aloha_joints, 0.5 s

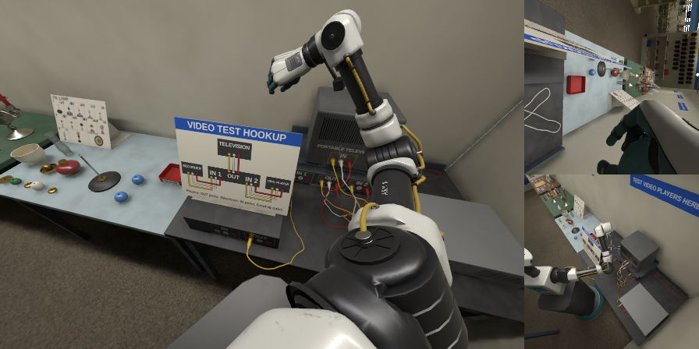R joints 44 70 104 88 -85 -67, 497 -465 446, 64 -29 -72, 32 94 -9, 10, tips 14 29 124, 15 65 126, 6 44 74, -10 40 66, -21 39 60. Torso joints 367. Base. Head -38 45. Camera 66 -56 669, 54 -43 -73, -62 -79 1
[0.775, 1.216, 1.823, 1.538, -1.491, -1.165, 0.11, 0.014, 0.029, 0.124, 0.015, 0.065, 0.126, 0.006, 0.044, 0.074, -0.010, 0.040, 0.066, -0.021, 0.039, 0.060, 0.367, 0.000, 0.000, 0.000, -0.667, 0.790]

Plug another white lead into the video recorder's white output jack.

[0.775, 1.217, 1.824, 1.539, -1.491, -1.165, 0.11, 0.014, 0.028, 0.124, 0.015, 0.065, 0.126, 0.006, 0.044, 0.074, -0.010, 0.040, 0.066, -0.021, 0.039, 0.060, 0.367, 0.007, -0.022, 0.045, -0.666, 0.790]
